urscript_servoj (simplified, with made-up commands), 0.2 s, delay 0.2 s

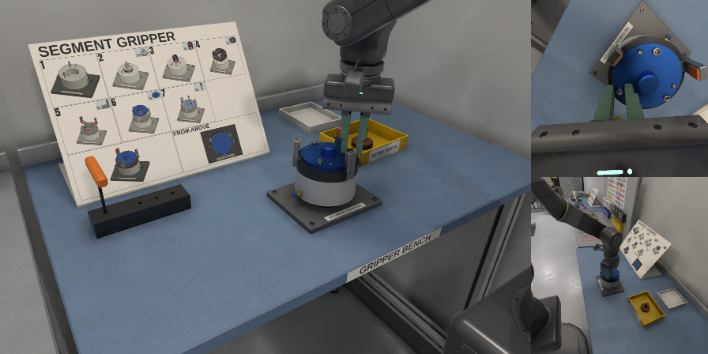R joints -20 23 101 0 56 -114, 451 72 117, 0 0 -100, 72 69 0, 15. Torso joints 438. Base. Camera -38 579 459, 72 -48 -51, -55 -84 1
servoj([-0.3482, 0.4004, 1.7651, -0.0030, 0.9789, -1.9856])
rq_move(220)
set_torso([0.438])
set_base([0.000, 0.000, 0.0000])

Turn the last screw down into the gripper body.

servoj([-0.3440, 0.4023, 1.7681, 0.0021, 0.9689, -2.8321])
